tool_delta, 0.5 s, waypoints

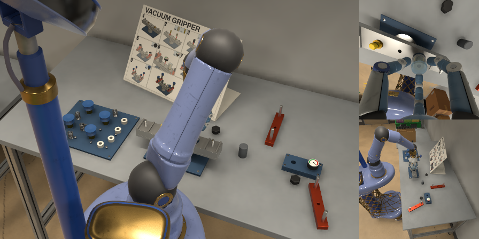R 54 1007 1031, 1 100 0, 86 0 -51, 39, tips 0 -28 146, 24 14 147, -24 14 147. Base. Camera 1145, 1 68 73, 100 -1 0

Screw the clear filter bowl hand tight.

R500500500500500429501t500500500i500499500m500500500
